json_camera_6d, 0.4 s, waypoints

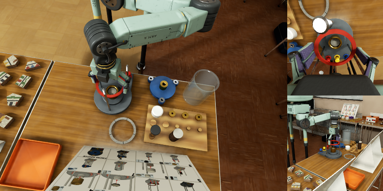R -129 -42 633, -8 42 90, -97 -23 2, 113. Base. Camera 1457, 8 -42 -90
{"arm": {"position": [-0.129, -0.042, 0.633], "rotation": [-0.218, 0.878, -0.426, -0.973, -0.231, 0.021], "gripper": 0.113}, "base": [0.000, 0.000, 0.000]}

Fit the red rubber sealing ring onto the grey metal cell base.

{"arm": {"position": [-0.133, -0.017, 0.688], "rotation": [-0.218, 0.877, -0.429, -0.973, -0.231, 0.022], "gripper": 0.107}, "base": [0.000, 0.000, 0.000]}
